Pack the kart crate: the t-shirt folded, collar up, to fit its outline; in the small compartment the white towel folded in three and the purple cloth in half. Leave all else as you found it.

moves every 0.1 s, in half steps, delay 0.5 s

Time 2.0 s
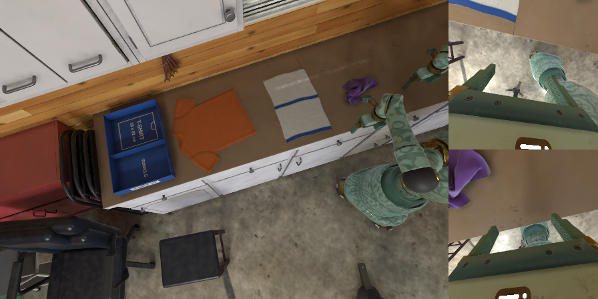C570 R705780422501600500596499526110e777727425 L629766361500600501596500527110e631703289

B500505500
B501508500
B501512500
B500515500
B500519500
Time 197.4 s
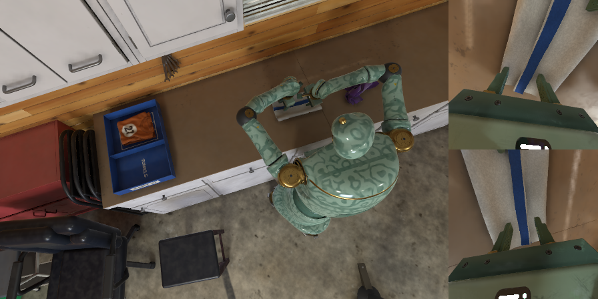C570 R584807425489596525463473589045e660743418 L551808421497600508538509408055e499739370

R505506487489508496500 L508502486
R502508494491506496496 L503504493498502499496
R501510496494504500500 L500508496
R501510496496504500500 L501510496
R503508499498502499500 L501510496
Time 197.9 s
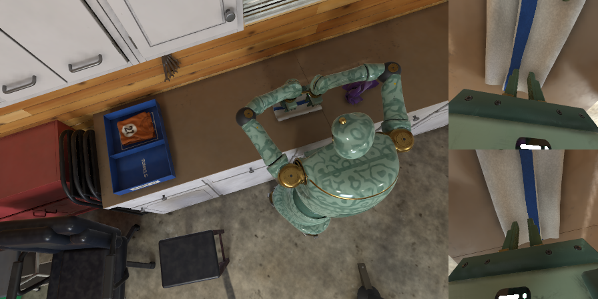C570 R587807419498600507470493595019e659742418 L555807413499600501526502404019e498739370

R501508498 L501508498
L500506500
hold
hold
hold
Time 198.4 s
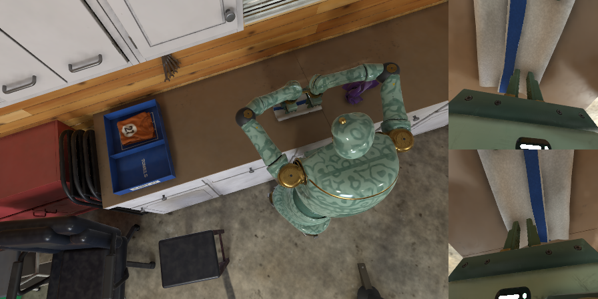C570 R587810418499600500475499597015e659744418 L556809411500600500525500403015e498741370

R500502500 L499502497
R500506500 L501504498
R501510498 L501508498
R501510498 L500508500
R500508500 L500508500
R500506500 L501506498
